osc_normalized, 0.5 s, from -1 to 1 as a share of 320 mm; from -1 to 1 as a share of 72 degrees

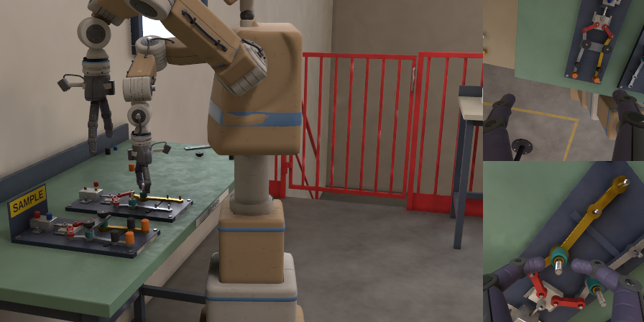R 323 -60 901, 0 0 -100, -40 92 0, 30, tips 0 -30 131, 0 17 131. L 338 316 1152, 0 0 -100, 0 -100 0, 126, tips 0 75 146, 0 -74 147. Base. Camera -13 1616 1472, 3 -96 -27, -100 -3 0

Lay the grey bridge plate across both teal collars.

[-0.029, -0.214, 0.078, 0.000, 0.000, 0.000, 0.28, 0.000, 0.018, -0.003, 0.000, 0.000, 0.000, 0.000, 0.000, 0.000, 0.000, 0.000, 0.000, -1.00, 0.000, 0.000, 0.000, 0.000, 0.000, 0.000, 0.000, 0.000, 0.000]
